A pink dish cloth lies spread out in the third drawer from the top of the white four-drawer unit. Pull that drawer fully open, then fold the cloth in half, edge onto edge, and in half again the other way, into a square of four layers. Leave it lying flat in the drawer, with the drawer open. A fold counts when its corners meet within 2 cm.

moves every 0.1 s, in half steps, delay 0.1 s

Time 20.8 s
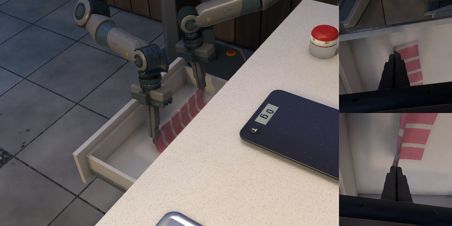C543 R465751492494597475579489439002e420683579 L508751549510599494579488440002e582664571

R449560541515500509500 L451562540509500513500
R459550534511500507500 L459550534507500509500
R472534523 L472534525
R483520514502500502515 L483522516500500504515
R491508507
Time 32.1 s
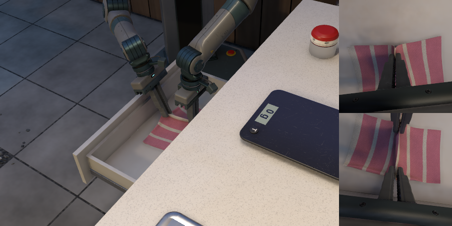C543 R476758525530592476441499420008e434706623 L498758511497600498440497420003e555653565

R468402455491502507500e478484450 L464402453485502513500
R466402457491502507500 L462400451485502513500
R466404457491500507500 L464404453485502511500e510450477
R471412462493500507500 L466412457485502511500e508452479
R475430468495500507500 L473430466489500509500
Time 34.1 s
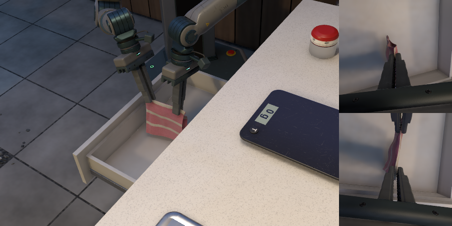C543 R466729512523592467440487421008e428701609 L487729496485597483441477422003e561638557

hold
hold
hold
hold
hold
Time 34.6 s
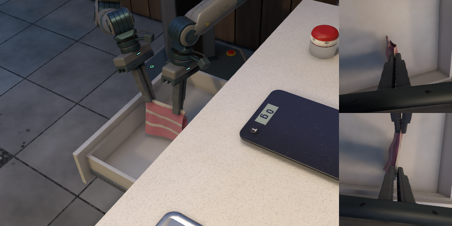C543 R465729512523591467440487421008e428701609 L487729496485597483441477422003e561638557

hold
hold
hold
hold
hold
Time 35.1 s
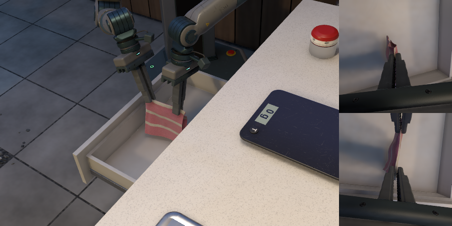C543 R465729512523591467440487421008e428701609 L487729496485597483441477422003e561638557

R507506509 L507506509
R516516519498498502500 L514516521
R532528539 L530528540502500500500
R545534558 L545534558504500498500
R559532577 L559532575506500495500
R566528587e527522574 L568526586509500493500
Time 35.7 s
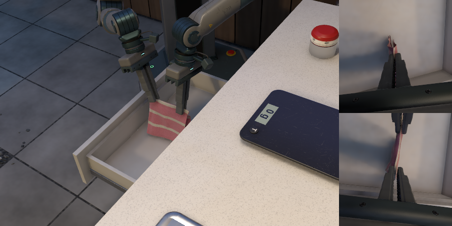C543 R469733516523591466440486421008e430703614 L490733500485598484441478422003e567640558

R570524592e529520576 L570524592511500493500
R568526592e529516578 L571528594513500491500
R568538588e533514579 L568538590513500491500
R563550583e531512582 L566550585515500491500
R559564575e535510581 L559564577515500491500
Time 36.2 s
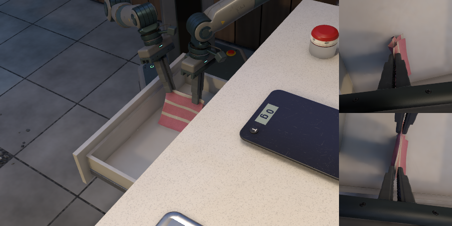C543 R484740536522591466440485421008e438708634 L505741520491599491440488421003e584644560

R552574570e556508589 L552574570515500489500
R545580560e556504583 L545580560513500489500
R539580553 L539580551513500489500
R530570544 L532572543
R525558536 L525558534508500495500
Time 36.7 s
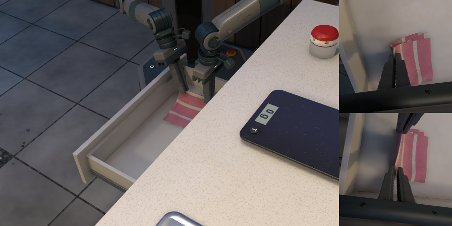C543 R494754548523591466440486421008e446708648 L515755532498600500440499420003e586650564

R516540525 L518540525
R512526517498500500515 L513524515502500498520
L507514509
hold
hold
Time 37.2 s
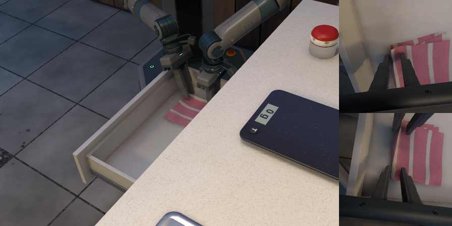C543 R497763553522591466441485421023e448708654 L518764537500600504440503420023e586655566

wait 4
L498496500
hold
hold
hold
R500488502500500500514 L500486502500500500514e501488494
R500474500502500500519 L500472500500500500519e505480490
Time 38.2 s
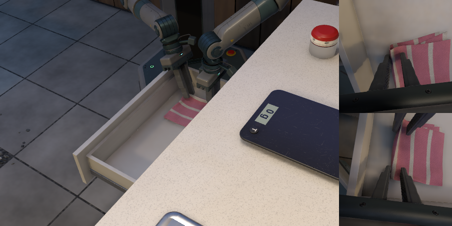C543 R497763553522591466441485421023e448708654 L518764537500600504440503420023e585655566

R496450500502502498500e497502486 L498446498e513466483
R488428499504502498504e494502480 L492424497500500500504
R472412498504502498500e486502475 L479406494
R458402498506500495504e479502466 L467398493500502500504
R446398497508500495500e472502458 L455396490498502500500
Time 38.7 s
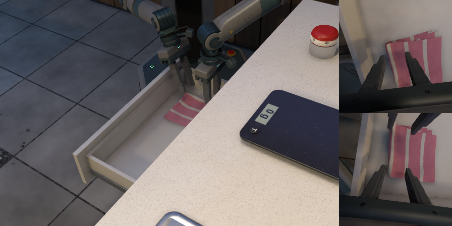C543 R496753553523592467440487421046e447708652 L517753536500600503440503420046e587649563

R437398495507500493500e468500451 L449396486
R435404496507500493500 L449402486498500502500
R439412495508498495500 L455412486
R451430496508498495500 L463430489
R466450499 L473450494
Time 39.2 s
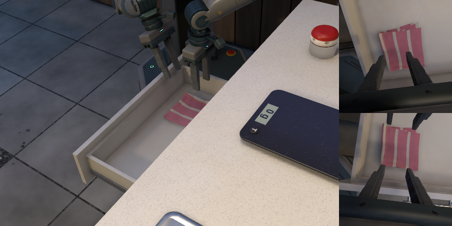C543 R482731552527592472439494421050e440708642 L506731533499600502439501421050e583636557

R482472500 L486470497
R492486501
hold
hold
hold
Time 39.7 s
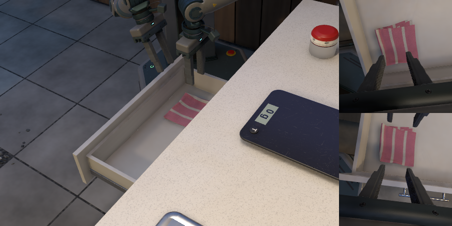C543 R479726552529592474439496420050e439708639 L504726533499600502439501421050e582635556

R501512494500500500496
R503528484502500500492
R505558465e499500486
R508582451504502500497e500500480
R509604439504502500500
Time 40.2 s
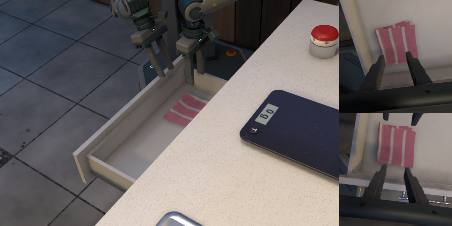C543 R479732548529592475440497420039e439708638 L504726533499600502439501421050e582635556

R508612435504500498500
R507616439502500498500
R505614447
R503600464e506498481
R502580478
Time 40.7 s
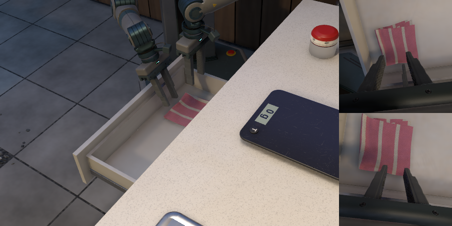C543 R481756535530593478439500420039e441708633 L504726533499600502439501421050e582635556

R499556490
R500534496
R500516500
R502506502500500500500
hold
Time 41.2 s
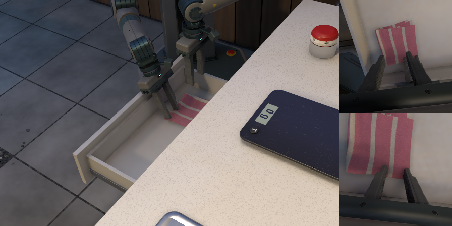C543 R481766533530593477439500421039e441708632 L504726533499600502439501421050e582635556

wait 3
R500500502
R500504502
R500506502
R500508502
hold
R500508502502500500490
R503506506
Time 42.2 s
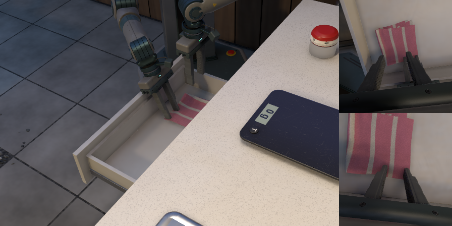C543 R481766533530593477439499421039e442708632 L504726533499600502439501421050e582635556

R507506509502500500490
R511506515500500500490
R512506519502500500490
R512506519502504500500
R509506515504506500495 L500498500
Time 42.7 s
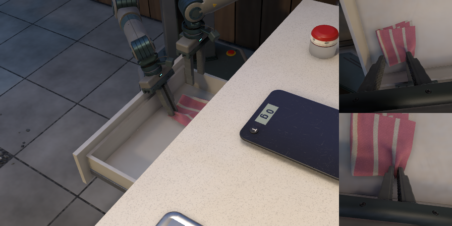C543 R482766534530593476439499421010e442708633 L504726533499600502439501421050e582635556

R507506511502502500495
R505506508500498500500
R503506506500496500500
hold
hold
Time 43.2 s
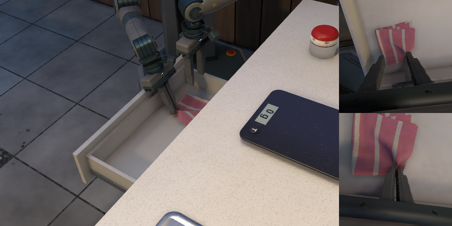C543 R483766536529593476438499421005e443708635 L504726532499600502439501421050e581635556

R500498502
hold
R500494498502498500500
R499490492500496500500
R503488486500490500500
R506490481500488500490
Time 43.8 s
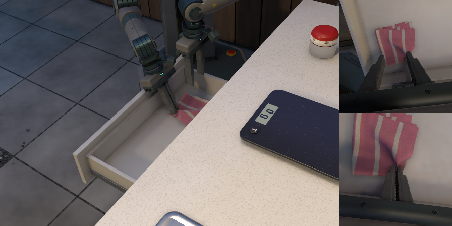C543 R483765536530593477439500420004e443708634 L504726532499600502439501421050e582635556

R510492479500486500500
R514496481500486500500
R513496483500488500500
R509498489500490500500
hold
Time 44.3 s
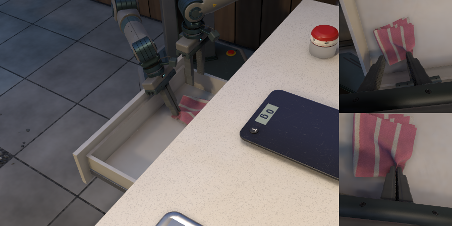C543 R485764531532593481447500415003e442707626 L504726532499600502439501421050e582635556

hold
hold
hold
L510508495498494500492
R500496502 L519522486498488500483
R500494502 L537546469498478498500
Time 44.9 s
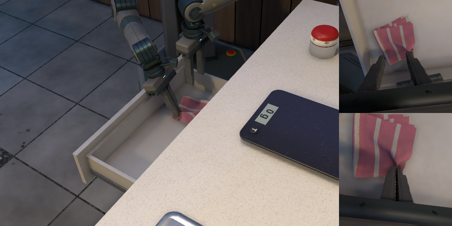C543 R485764531532593481449500414003e442707626 L504727532499600502440501420043e582635556

R500490502 L550566455498468498496
R500488500 L562582446498464498500
R500486500 L562588446496464500500
R500486500 L554588455496472500500
R500484502 L541586466498482500496
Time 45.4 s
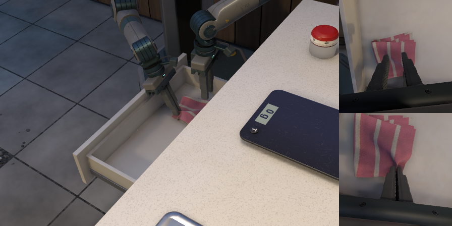C543 R485763531532593481449500414003e442707626 L513740523500600501457501410029e584642560

R500484502 L530580473498490500500
R500486502 L522574480e473536514
R500488502 L517558486
R502490500 L511540491
L506522497
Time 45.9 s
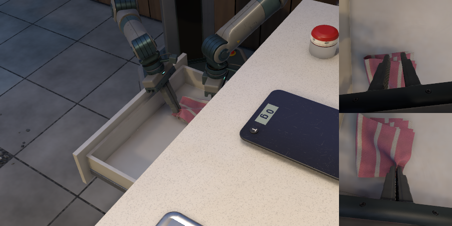C543 R485760531532593481449500414003e442707625 L520757518500600501465500406025e581651563

hold
hold
R500498502
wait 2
L500504500
L500512500
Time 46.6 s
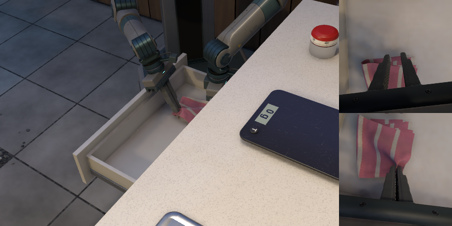C543 R485760531532593481449500414003e442707625 L521760517500600500465500406025e580652564

L498524502500500498500
L498532502
L498534502
L500532502
L500522502
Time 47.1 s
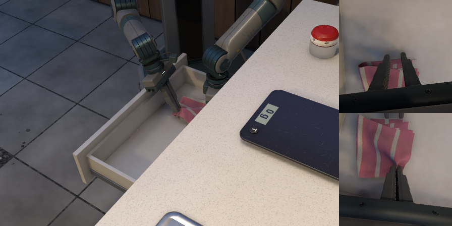C543 R485760531532593481449500414003e442707625 L520765517501600500465500406025e576655565

L500514502
hold
hold
hold
R502498500500498500500
R506498499500494500500
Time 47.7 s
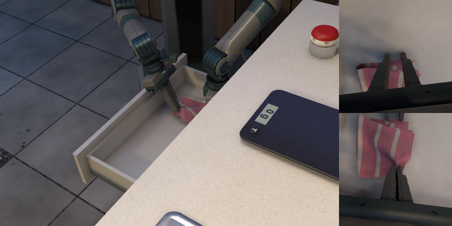C543 R485760531532593481449500414003e442707625 L520767517500600500465500406025e575657566

R510500497500490500500
R514500497500488500500
R516500497500486500500
R518500496498486500500
R516500497498488500500
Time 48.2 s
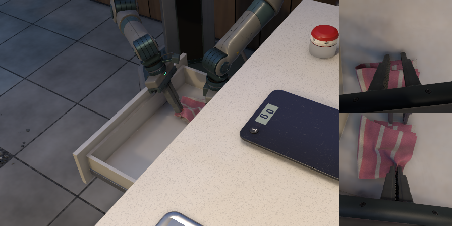C543 R488760530534593484456500410003e442706622 L520767517500600500465500406025e575657566

R512500497500490500500
hold
hold
hold
R498498502500502500500
R494498503500506500500
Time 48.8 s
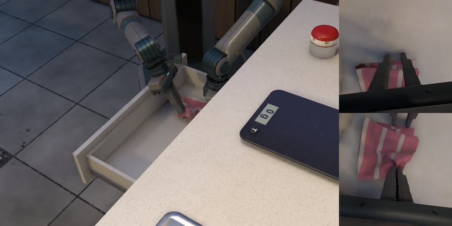C543 R489760530534593485460500408003e442706621 L520767517500600500465500406025e575657566

R486500503500510500500
R478502502498516500500e493504515
R474504500498518500500
R472504496498520500500
R473504490500518500500
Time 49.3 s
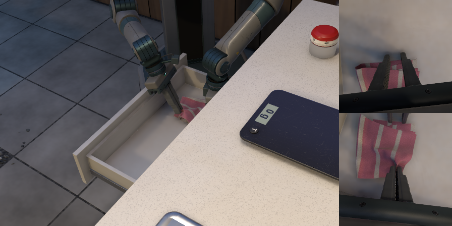C543 R486761530533593482452500412003e441707624 L520767517500600500465500406025e575657566

R475506484500518500500
R476506482500516502500
R478506482500516502500
R483504485500512502500
R485502489500508500500
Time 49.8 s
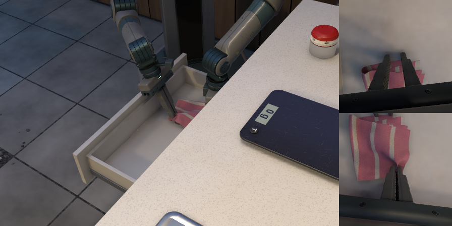C543 R481762527530593478442500419003e442707624 L520767517500600500465500406025e575657566

hold
hold
hold
R498498500498502502500
hold
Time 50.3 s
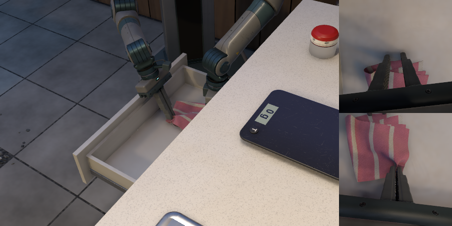C543 R480762525530593478440500420003e442707624 L520767517500600500465500406025e575657566

hold
R500498502
R502500504500500500500
R505500506500498500500
R507502509500494500500
R511502515502492500500
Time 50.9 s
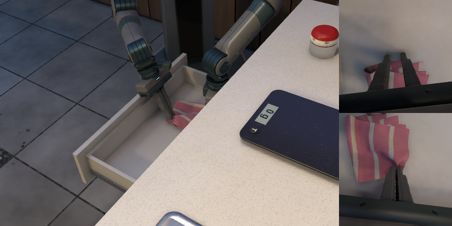C543 R480763526530593477440499420003e442707624 L520767517500600500465500406025e575657566

R516504519502488500500
R520504522502486500500
R522504524500484500500
R522504526500486500500
R522504524500486500500
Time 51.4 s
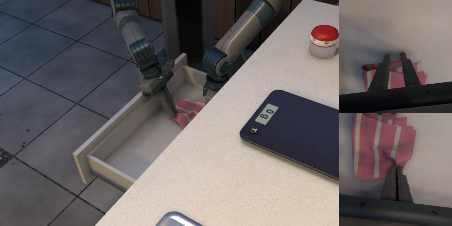C543 R483764530532593480447500415003e441707625 L520767517500600500465500406025e575657566

R520502522500486500500
R518500519500488500500
R513500515500490500500
hold
hold
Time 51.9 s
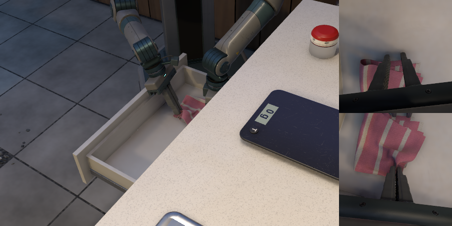C543 R487764534533593483454500411003e441707627 L520767517500600500465500406025e575657566

hold
hold
R498498498500502500500
R496500496500506500500
R493502493500512500500
R491502489500516498500
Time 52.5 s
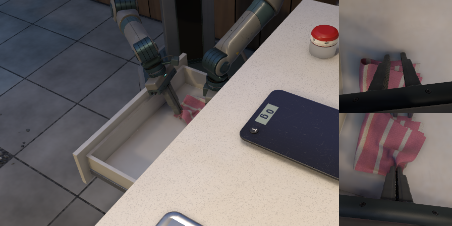C543 R486765533533593482452500412003e442707627 L520767517500600500465500406025e575657566

R491502489500514498500e502500500
R493502491500512500510
hold
R498500498
hold
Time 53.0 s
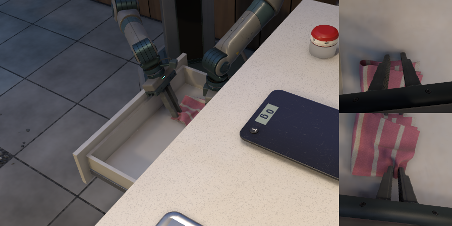C543 R485765531532593480446500416013e442707627 L520767517500600500465500406025e575657566

hold
R498498502
R496498504
R493500507502500502500
R491500507502500504500
R491500507503500506500
R492498505
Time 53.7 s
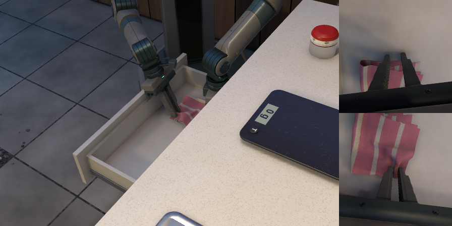C543 R484765532531593481446501416013e442707627 L520767517500600500465500406025e575657566

R496498504
hold
hold
R500498502500500500494
R500498502500500500494
R500498502500500500494
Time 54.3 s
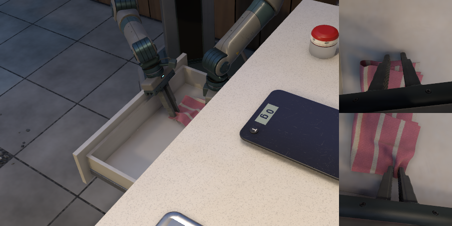C543 R483765533529594481446500416013e442707627 L520767517500600500465500406025e575657566

R500500500
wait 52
R498498500502504502500
R494496501503508506500
R486494501507512511500
R480494504512516517500
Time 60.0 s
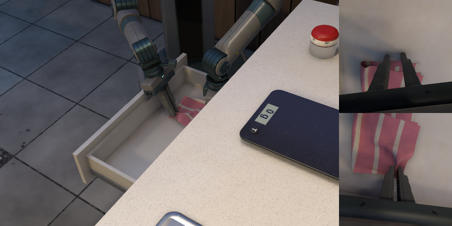C543 R482765533527595482444500417008e443707627 L520767517500600500465500406025e575657566

R476492504514516521500
R474494506516516521500
R477496508514514519500
R482498506511510513500
R490498505
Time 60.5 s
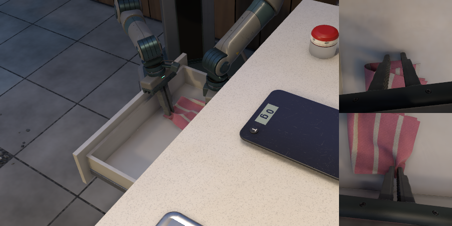C543 R478764533514598488436500424008e446707623 L520767517500600500465500406025e575657566

hold
hold
R500498502500500502500
hold
hold
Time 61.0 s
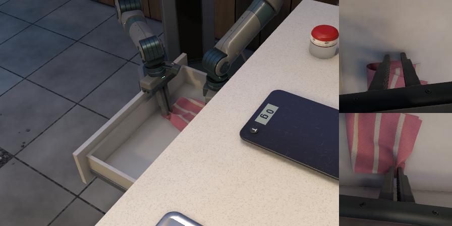C543 R476764534511599491434500425008e447707622 L520767517500600500465500406025e575657566

hold
R500498498 L505506506
L509506509
R497500494 L513506515
R495500492 L518508521
R491498491 L522508524
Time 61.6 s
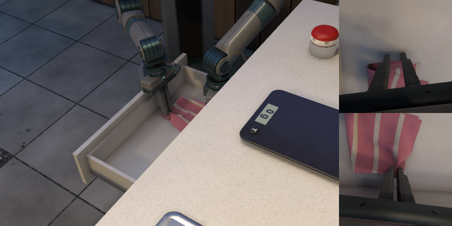C543 R476764533510599491434500425008e447707621 L521767517500600500465500406025e576657566

R491498491 L522510526
R491498491 L524510526
R491498491 L524512526
R493498493 L520512522
R495498494 L518512519
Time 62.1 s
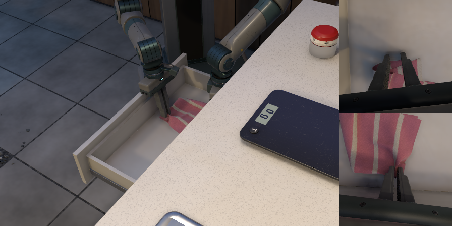C543 R475764531510599491434500425008e446706619 L524767521500600499465499406025e582657567

hold
hold
hold
hold
L505506508
L503496508500502498508
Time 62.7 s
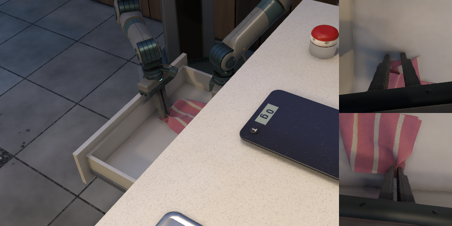C543 R474764531510599491434500425008e446706619 L525767523500600500465500406025e584657567

L492480505500504498500
L476462500500508500508e491476485
L453448494500514500500
L433442490500520500508
L416442485500524500500
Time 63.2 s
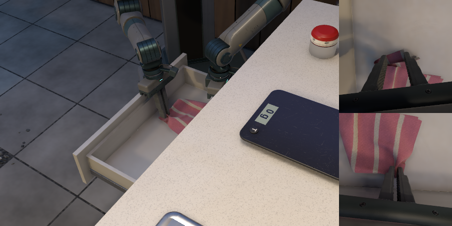C543 R474764530510599491434500425008e446706619 L521762523500600500460500408049e584654566

L408442482502528500504
L406444482502528502500
L412450486502528502500
L431460488500522502500
R500498502 L449470492500516502500
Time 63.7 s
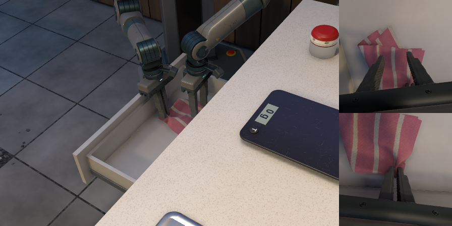C543 R474764530510599491434500425008e446706619 L501750519500600501442501419053e567648561

L471482494
hold
L494494501
hold
hold
hold
